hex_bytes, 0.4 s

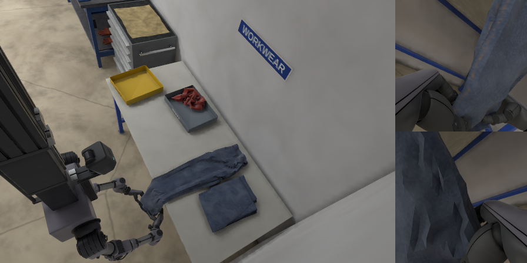R -42 1863 561, -55 35 76, 81 0 59, 61, tips 15 11 125, 24 87 126, 5 86 125, -14 86 121, -37 92 108. L -120 1855 599, 51 34 -79, -83 -6 -56, 0, tips 15 -34 125, 21 -50 125, 5 -49 126, -11 -48 122, -36 -86 110. Base. Camera 2415, 13 81 57, 99 -16 0

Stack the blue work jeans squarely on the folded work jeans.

7FF79A7E77E480183BAE980088A8027F074B80280074B80181074F8018287687FD800800800800800800FEC800800800800800800800800800800800800800800800800800800
